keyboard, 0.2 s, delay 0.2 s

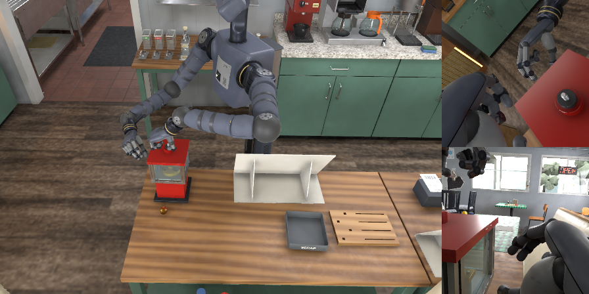R -337 1017 1122, 55 62 -56, -23 -53 -82, 41, tips 15 19 124, 24 75 125, 6 75 125, -10 40 66, -21 39 60. L -224 899 1030, 0 100 1, 95 0 -30, 25, tips 16 -19 106, 16 -75 108, 6 -44 75, -10 -41 66, -22 -39 60. Base. Camera 2000, 1 65 76, 100 -1 0

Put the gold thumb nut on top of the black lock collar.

L> a3 f5 s27 e7
